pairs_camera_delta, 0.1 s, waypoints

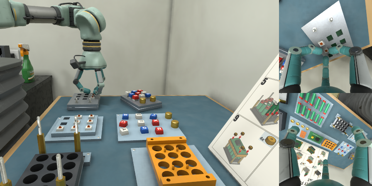R -55 -88 110, -4 96 28, -15 -29 95, 142, tips 0 -82 147, 71 41 147, -71 41 147. L -164 1 655, -3 96 28, -99 1 -15, 20, tips 0 18 133, 15 -9 131, -16 -9 132. Camera 1025, 4 -96 -28

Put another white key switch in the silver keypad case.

R: position x=+0 y=+0 z=+0 | L: position x=-5 y=+3 z=-77 rotation rx=-0.1 ry=-0.1 rz=+0.3 grip=+5 thumb thumb_x=+0 thumb_y=+3 thumb_z=+0 index index_x=+2 index_y=-1 index_z=+1 middle middle_x=-2 middle_y=-1 middle_z=+0
